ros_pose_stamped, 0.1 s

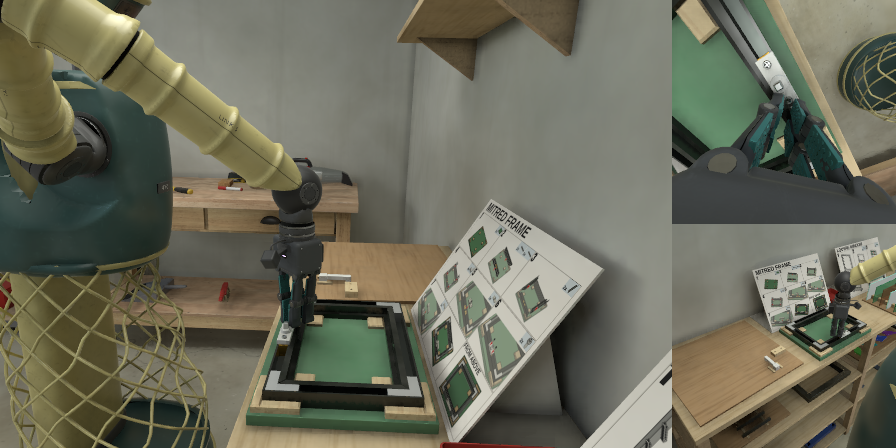R 648 -356 931, 1 0 -100, -74 67 -1, 13. Camera 814 -1078 1294, -13 96 -25, 99 14 3
pose: {position: {x: 0.6483, y: -0.3560, z: 0.9308}, orientation: {x: -0.406, y: 0.914, z: -0.002, w: 0.002}}
gripper: {position: 0.0134}

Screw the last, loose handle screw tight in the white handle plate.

pose: {position: {x: 0.6482, y: -0.3558, z: 0.9298}, orientation: {x: -0.406, y: 0.914, z: -0.002, w: 0.003}}
gripper: {position: 0.0226}
